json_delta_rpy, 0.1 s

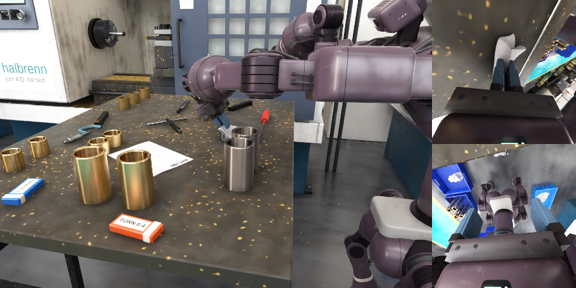R 453 -78 199, 0 0 -100, 0 -100 0, 94. L 746 22 42, -55 -1 -84, -84 0 55, 6. Camera 548 981 373, 22 -90 -38, -97 -23 -1

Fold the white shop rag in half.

{"right": {"position": {"x": 0.0, "y": -0.1, "z": 0.0}}, "left": {"position": {"x": 8.4, "y": -0.1, "z": -4.1}, "rotation": {"roll": -0.3, "pitch": 3.3, "yaw": 0.0}}}
